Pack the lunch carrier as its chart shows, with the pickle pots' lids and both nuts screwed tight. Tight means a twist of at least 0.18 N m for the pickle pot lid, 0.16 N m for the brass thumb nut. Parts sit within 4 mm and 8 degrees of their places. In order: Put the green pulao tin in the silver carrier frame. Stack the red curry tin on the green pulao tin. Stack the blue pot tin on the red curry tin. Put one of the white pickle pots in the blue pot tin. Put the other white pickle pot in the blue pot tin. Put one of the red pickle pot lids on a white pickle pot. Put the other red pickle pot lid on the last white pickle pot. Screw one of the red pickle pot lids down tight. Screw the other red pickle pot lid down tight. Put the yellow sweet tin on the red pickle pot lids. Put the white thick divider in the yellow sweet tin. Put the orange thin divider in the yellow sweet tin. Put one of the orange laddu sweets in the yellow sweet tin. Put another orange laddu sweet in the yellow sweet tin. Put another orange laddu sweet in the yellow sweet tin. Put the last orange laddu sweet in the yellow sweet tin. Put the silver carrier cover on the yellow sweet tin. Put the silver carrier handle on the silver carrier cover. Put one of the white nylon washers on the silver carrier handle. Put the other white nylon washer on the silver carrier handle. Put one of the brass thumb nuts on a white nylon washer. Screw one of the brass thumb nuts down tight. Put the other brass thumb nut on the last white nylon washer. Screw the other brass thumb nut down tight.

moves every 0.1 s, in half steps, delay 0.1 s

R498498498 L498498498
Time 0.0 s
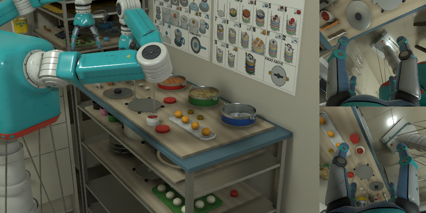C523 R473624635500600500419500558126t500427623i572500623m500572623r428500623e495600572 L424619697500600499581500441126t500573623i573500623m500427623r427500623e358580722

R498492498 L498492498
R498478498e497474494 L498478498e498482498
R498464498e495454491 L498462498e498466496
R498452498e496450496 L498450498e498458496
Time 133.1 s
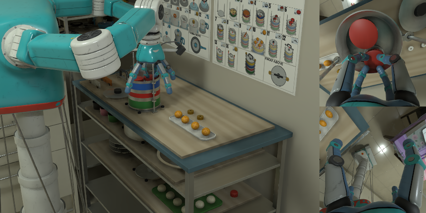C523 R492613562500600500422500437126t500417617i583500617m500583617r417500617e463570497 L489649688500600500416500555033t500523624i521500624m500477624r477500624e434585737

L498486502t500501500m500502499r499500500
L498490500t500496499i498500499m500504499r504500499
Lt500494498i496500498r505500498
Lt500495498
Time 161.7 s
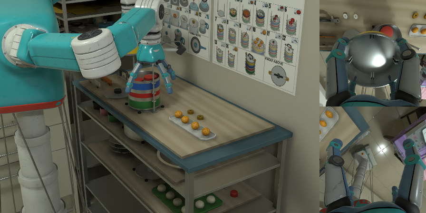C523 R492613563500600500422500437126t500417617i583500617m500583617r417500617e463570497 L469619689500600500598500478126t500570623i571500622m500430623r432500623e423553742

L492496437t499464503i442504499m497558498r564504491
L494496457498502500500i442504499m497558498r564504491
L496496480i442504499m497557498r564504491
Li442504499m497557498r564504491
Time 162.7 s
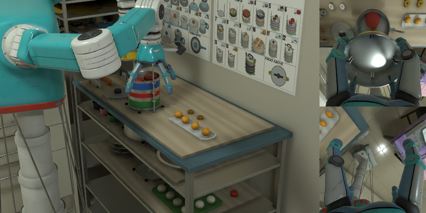C523 R492613563500600500422500437126t500417617i583500617m500583617r417500617e463570497 L468619677500600500597500476126t500570623i571500622m500430623r432500623e428553737

L502496500t499463503i443505499m496556498r564504491
L515504509502500500500t499463503i443505499m496556498r564504491
L530512519t499463503i443505499m496556499r564504491
L542516526t499463503i443505499m496556499r564504491
L546520528502502500500t499463503i443505499m496556499r564505491
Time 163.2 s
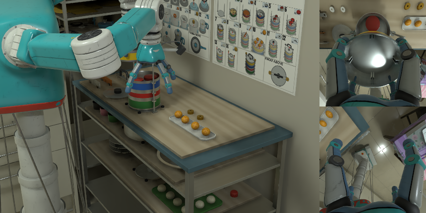C523 R492613563500600500422500437126t500417617i583500617m500583617r417500617e463570496 L473621680500600500597500477126t500570623i571500622m500430623r432500623e430555737

L538524524t499463503i443505499m496556499r564505491
L528526519t499463503i443505499m496556499r564505491
L515530511t499463503i443505499m496556499r564505491
L504530502t499463503i444505499m496555499r565505491
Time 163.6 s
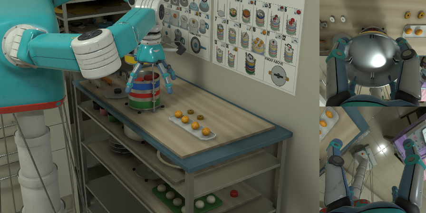C523 R492613563500600500422500437126t500417617i583500617m500583617r417500617e463570496 L481627685499600501597501476126t500570623i571500622m500430623r432500623e432560736

L500524500t499463503i444505500m496555499r565505491
L498518500t499463503i444505500m496555499r565505491
L498522500t499463503i444506500m496555499r565505491
L498530500t499463503i444506500m496555499r565505491
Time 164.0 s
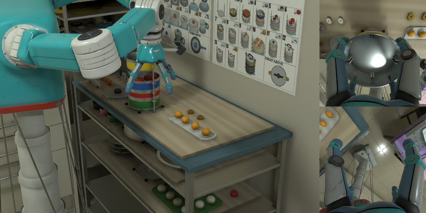C523 R492613563500600500422500437126t500417617i583500617m500583617r417500617e463570497 L481634685500600501597501476126t500570623i571500622m500430623r432500623e433563736

L498532500t499463503i444506500m496555499r565505491e506512497
L498528498t499463503i444506500m496555499r565505491
L498522500t499463503i444506500m496555499r565505491
L498514500t499463503i444506500m496554499r565505491
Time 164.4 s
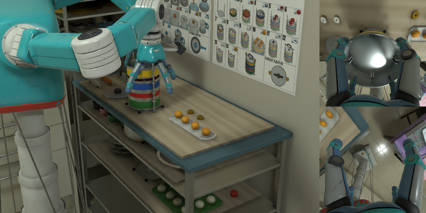C523 R492613563500600500422500437126t500417617i583500617m500583617r417500617e463570496 L481641685500600501597501476126t500570623i571500622m500430623r432500623e434567736

L498504500t499463503i444506500m496554499r565505491
L498500500t499463503i444506500m496554500r565505491
Lt499462503i445506500m496554500r565506491
Lt499462503i445506500m495554500r565506491
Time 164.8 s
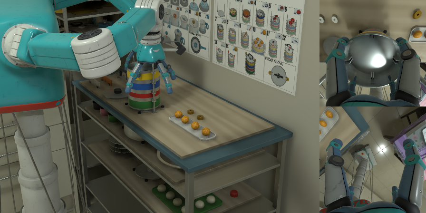C523 R492613563500600500422500437126t500417617i583500617m500583617r417500617e463570496 L481643685500600501597501476126t500570623i571500622m500430623r432500623e434567736

Lt499472504i458503504m497541503r550503498
Lt500491503i486502504m499514504r517502504
L498498500t500501500i501500500m500499500r499500500
Lt500502500i502500500m500498500r498500500
L498496500t500502500i502500500m500498500r498500500
L498494500t500503500i502500500m500498500r498500501
Lt500510495i509500495m500490495r488500495
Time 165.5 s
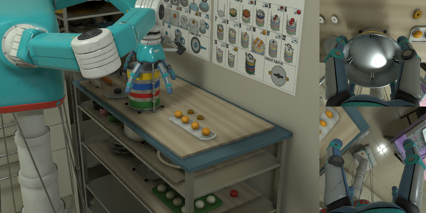C523 R492613563500600500422500437126t500417617i583500617m500583617r417500617e463570496 L481643685500600501597501476126t500575622i576500621m500425621r427500622e434567736

L498494500t500511493i510500493m500489493r487500493
L498490498t500508494i507500495m500492494r489500493
L498470498t500502498i502500498m500498498r496500497
L498446500t500499501i499500501r501500500
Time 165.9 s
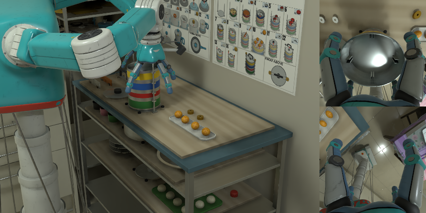C523 R492613563500600500422500437126t500417617i583500617m500583617r417500617e463570496 L481640685500600501597501476126t500584616i584500616m500416616r416500616e434566736

L498422500m500501501r502500501
L498408500m500501501
L498420498498500500500
L498442498
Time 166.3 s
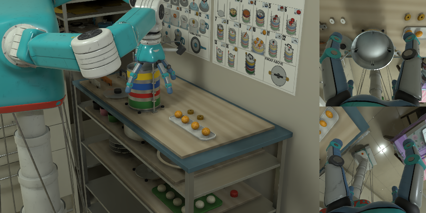C523 R492613562500600500422500437126t500417617i583500617m500583617r417500617e463570496 L481623685500600500597500476126t500583617i583500617m500417617r417500617e431558736

L498468500
hold
hold
hold
B500500504
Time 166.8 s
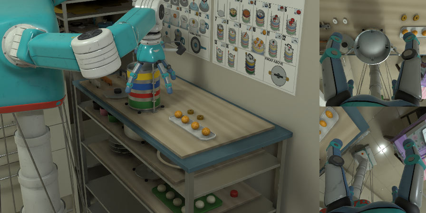C523 R492613563500600500422500437126t500417617i583500617m500583617r417500617e463570496 L481620685500600500597500476126t500583617i583500617m500417617r417500617e430556736

B500500516
B500500533
R498496502 L496496502 B500501548
B500503558
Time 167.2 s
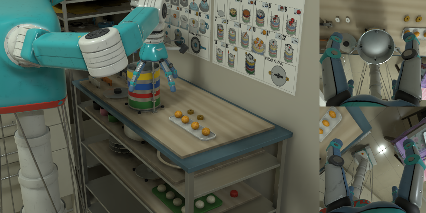C523 R496612569500600500427500432126t500417617i583500617m500583617r417500617e474570503 L477619690500600500598500482126t500583617i583500617m500417617r417500617e421556739

R502498502 L500498502 B500504565
R500498502 L500498502 B500506567
B500508562
B500511552
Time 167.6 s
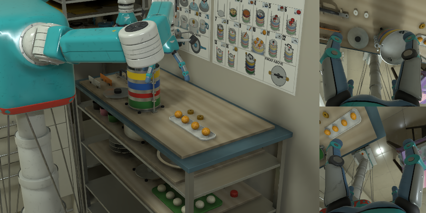C523 R504612591500600500441500419126t500417617i583500617m500583617r417500617e496570522 L462619706500600500600500502126t500583617i583500617m500417617r417500617e397556742

B500513540
B499515525
B499516510
R497496492 L499494494
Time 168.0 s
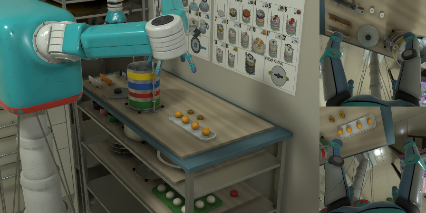C523 R507613602500600500449500414126t500417617i583500617m500583617r417500617e504570530 L454620713500600500599500511126t500583617i583500617m500417617r417500617e388556743

hold
R498498500
R500498502
hold
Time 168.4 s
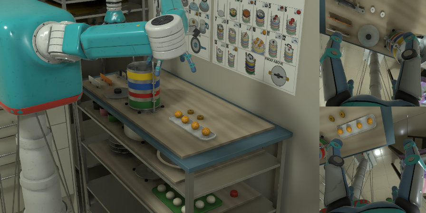C523 R507613602500600500450500413126t500417617i583500617m500583617r417500617e504570530 L453619712500600500599500512126t500583617i583500617m500417617r417500617e387556742

hold
hold
hold
hold
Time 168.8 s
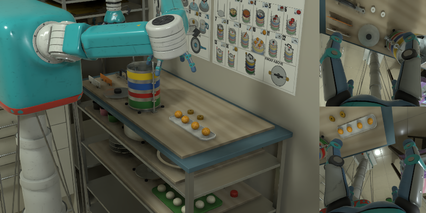C523 R507612602500600500450500413126t500417617i583500617m500583617r417500617e504570530 L453619712500600500599500512126t500583617i583500617m500417617r417500617e387556742

L485506515500504500500t500494503i494500503m500505503r504500503 B500500500
L467516531500508500500t500487506i487500506m500512506r511500506
L448530545500512500500r511500506
L441546555500518500500t500491503i490500504m500511504r512500504
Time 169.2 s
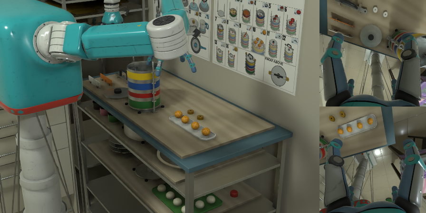C523 R507613602500600500450500413126t500417617i583500617m500583617r417500617e504570530 L448622717500600500600500508126t500575621i576500621m500423620r422500620e380558746

R500498498 L442560559500518500500t500495501i490500502m500510502r510500502
L442568557500516500500i486500501m500514501r513500501
L443568555500516500500t500497500i488500500m500512500r512500500
L443568555500516500500t500496500i489500500m500511500r511500500
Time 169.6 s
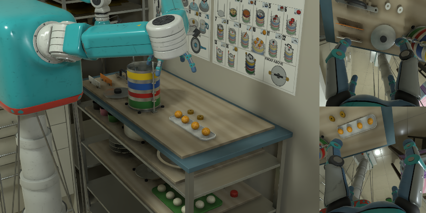C523 R507613602500600500450500413126t500417617i583500617m500583617r417500617e504570530 L435637730500600500600500495117t500568623i562500624m500437623r437500623e367565752

L443570555500516500500t500490500i489500500m500511500r511500500
L443570555500516500500t500490500i489500500m500512500r512500500e451526509
L445566553500514500500t500490500i489500500m500512500r512500500e457520506
L449560549500514500500t500491500i489500500m500512500r512500500
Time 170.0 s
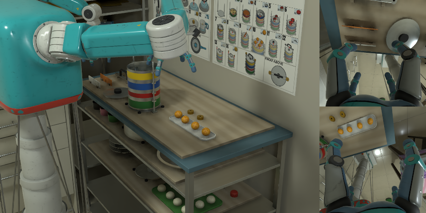C523 R507613602500600500450500413126t500417617i583500617m500583617r417500617e504570530 L423653743500600500599500483094t500558623i550500623m500450623r450500623e356571754

L460548538500512500500t500491500i488500500m500512500r512500500
L471532527500506500500t500491500i488500500m500512500r512500500
L485516515502504500500t500491500i488500500m500512500r512500500
Lt500491500i487500500m500512500r512500500
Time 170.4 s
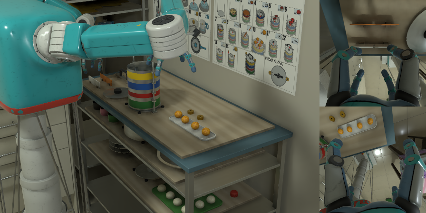C523 R507613602500600500450500413126t500417617i583500617m500583617r417500617e504570530 L416663750500600500597500476071t500547623i537500624m500463623r463500623e352575754

L498496498500500500500t500488500i487500500m500512500r513500500
Lt500488500i494500500m500506500r506500500
Lt500488500i494500500m500506500r506500500
R498496500 L498496500t500488500
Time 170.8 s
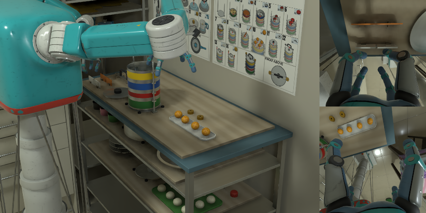C523 R507613602500600500450500413126t500417617i583500617m500583617r417500617e504570530 L416663751500600500597500475046t500534623i525500624m500475623r474500624e352575754

Lt500496499i491500498m500508498r508500498
Lt500486494i477500489m500523489r523500489
Lt500497499i497500498m500503498r504500498
Lt500488496i488500494m500513494r513500494
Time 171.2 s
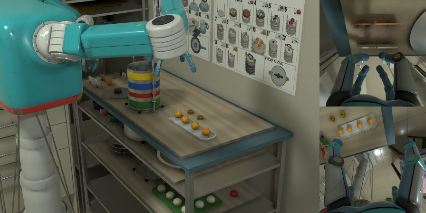C523 R507613602500600500450500413126t500417617i583500617m500583617r417500617e504570530 L415663751500600500597500475021t500522621i512500619m500488619r487500619e352575754

Lt500502503i513500505m500487505r488500505
hold
Lt500505503
Lm500494502
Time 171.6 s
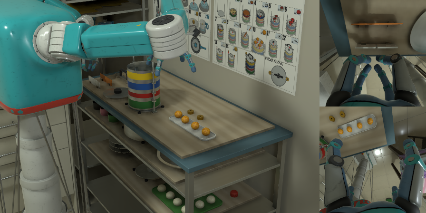C523 R507613602500600500450500413126t500417617i583500617m500583617r417500617e504570530 L415663751500600500597500475027t500521622i519500622m500481622r481500622e352575754

Lr497500501
L500498500
L505512507500498500500
L511528515
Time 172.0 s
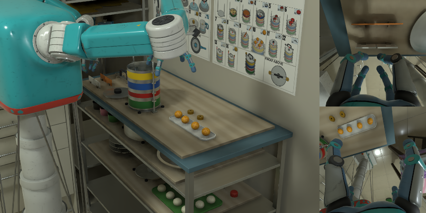C523 R507613602500600500450500413126t500417617i583500617m500583617r417500617e504570530 L416663751500600500597500475032t500523623i523500623m500478623r478500623e352575754

R500498500 L512540519
L510544517
L505540511
L500532502
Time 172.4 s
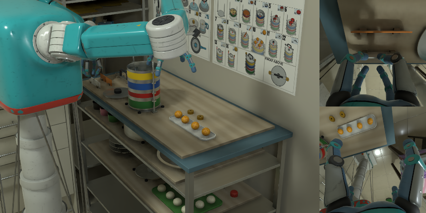C523 R507613602500600500450500413126t500417617i583500617m500583617r417500617e504570530 L418673755500600500597500476032t500523623i523500623m500478623r477500623e357582754

L498516500
L498502498
hold
hold
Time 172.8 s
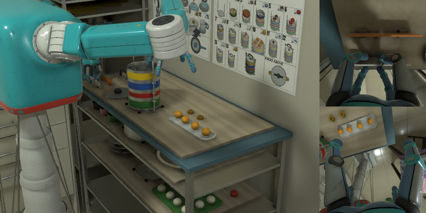C523 R507613602500600500450500413126t500417617i583500617m500583617r417500617e504570530 L418677755500600500597500476032t500523623i523500623m500478623r477500623e357583754

Lt500496500i496500500m500504500r504500500
Lt500495500m500505500r505500500
Lt500495500i495500500r505500500
Lt500495500i495500500m500505500r506500500
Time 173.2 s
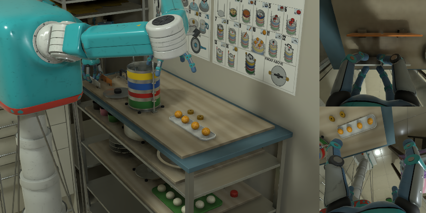C523 R507613602500600500450500413126t500417617i583500617m500583617r417500617e504570530 L418677755500600500597500476025t500519623i520500623m500480623r480500623e357583754

Lt500495500i495500500m500505500r505500500
Lt500495500i495500500m500505500r506500500
Lt500495500i495500500m500505500r506500500
Lt500495500i495500500m500505500r506500500
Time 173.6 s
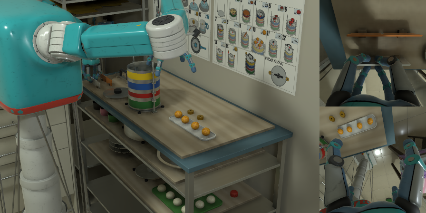C523 R507613602500600500450500413126t500417617i583500617m500583617r417500617e504570530 L418677755500600500597500476014t500513623i515500623m500486623r486500624e357583754

Lt500496500i495500500m500505500
Lt500496498i494500497m500506497r507500497
Lt500491494i487500492m500513492r514500491
Lt500487491i481500487m500519487r521500486
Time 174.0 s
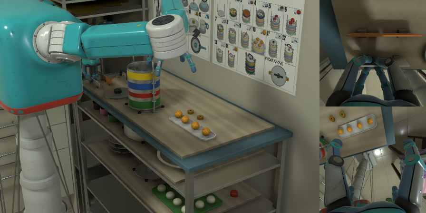C523 R507613602500600500450500413126t500417617i583500617m500583617r417500617e504570530 L418677755500600500597500476007t500510623i510500623m500490623r490500624e357583754

L498494500t500487492
L498480500t500487492i482500488m500518488r519500487
L498462498r519500487
L498456498
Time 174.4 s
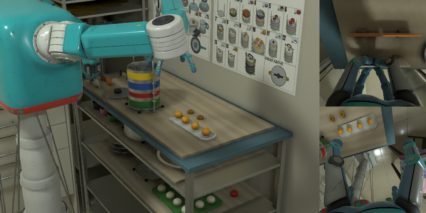C523 R507613602500600500450500413126t500417617i583500617m500583617r417500617e504570530 L418674755500600500597500476004t500509622i509500621m500491621r492500622e356581754

L500460500
L500476498
hold
hold
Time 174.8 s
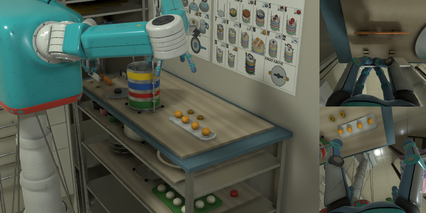C523 R507613602500600500450500413126t500417617i583500617m500583617r417500617e504570530 L418668755500600500597500476004t500509622i509500621m500492621r492500622e355579754

hold
L505478494
L513456485e506476499
L527440470e514468497
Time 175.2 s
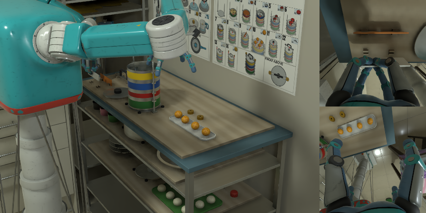C523 R507613602500600500450500413126t500417617i583500617m500583617r417500617e504570530 L419665754500600500597500476004t500509622i509500621m500492621r492500622e355576754

L538432455500498500500
L545424448
L549420446
L551418445
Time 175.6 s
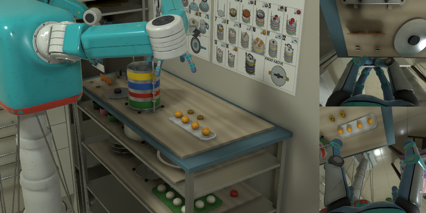C523 R507613602500600500450500413126t500417617i583500617m500583617r417500617e504570530 L428650744500600500597500477004t500508622i509500621m500492621r492500622e362570753

L550418442
L549418444
L549420444
L552422443e552462477
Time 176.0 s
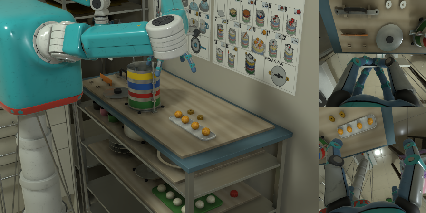C523 R507613602500600500450500413126t500417617i583500617m500583617r417500617e504570530 L439633732500600500597500477004t500508622i509500621m500492621r492500622e372563750

L556430441t500487492i483501489m500517490r519501487
L562446434
L567466426i483501489r519501487
L570484420i483501489r519501487
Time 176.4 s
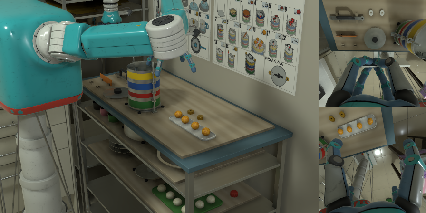C523 R507613602500600500450500413126t500417617i583500617m500583617r417500617e504570530 L452620718500600500597500477003t500508622i509500621m500492621r492500622e387558742

L572494420i483501489r519501487
L572500422i483501489r519501487
L572500422i483502489r519501487
L563500432i483502489r519502487
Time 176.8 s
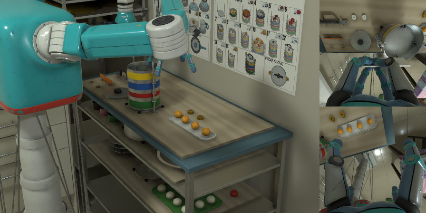C523 R507613602500600500450500413126t500417617i583500617m500583617r417500617e504570530 L468620701499600500597501477003t500508622i509500621m500492622r492500622e405559730

L550502442i483502489r519502487
L532514463i483502489r519502487
L516528481i483502489r519502487
L505538492500500498500t500487491i483502489r519502487
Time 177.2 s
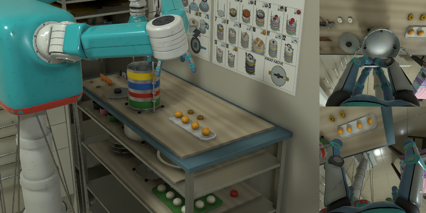C523 R507613602500600500450500413126t500417617i583500617m500583617r417500617e504570530 L478623690499600500597501477003t500508622i509500621m500492622r492500622e414563721

R498496500 L500538498i483502489r519502487
L498522498i483502489r519502487
L498504500t500487492i483502489r519502487
Li483502489r519502487
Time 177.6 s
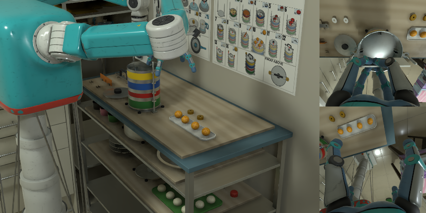C523 R507613602500600500450500413126t500417617i583500617m500583617r417500617e504570530 L479630689500600500597500477003t500508621i509500621m500492622r492500622e414565721

Li483502489r519502487
Li483502489r519502487
Li483502489r519502487
Li483502489r519502487
Li483502489r519502487
L498500498i483502489r519502487
L500514496i483502489r519502487
L500528496498502502500i483502489r519502487
